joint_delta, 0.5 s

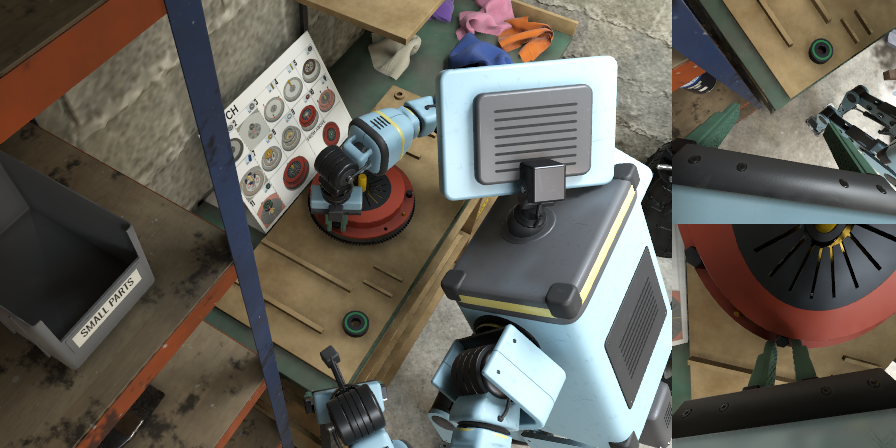R joints 134 3 -93 76 -80 90 -48, 530 47 71, 0 0 -100, -86 -51 0, 21. L joints 150 114 -79 138 119 -94 -15, 289 398 154, 33 -35 -88, -72 -70 0, 110. Torso joints 298. Base. Camera 89 724 1237, 31 -48 -82, -84 -55 0

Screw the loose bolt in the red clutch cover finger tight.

R500500500500500500500479
